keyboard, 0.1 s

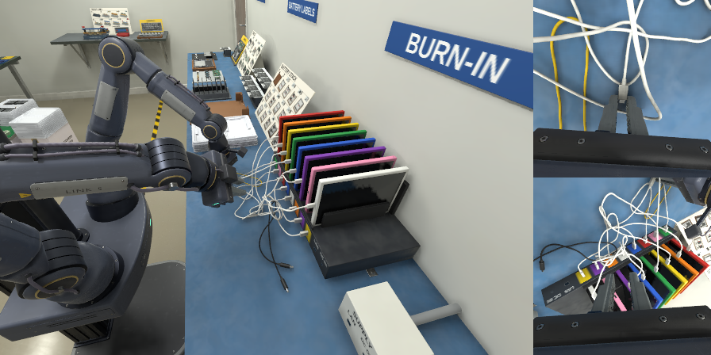R -61 405 450, 46 71 54, -22 -50 84, 20. L -133 591 669, 12 99 -10, -45 -3 -89, 12. Base. Camera 607, 1 64 77, 100 -1 0

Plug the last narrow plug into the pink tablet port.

L> r1 x3
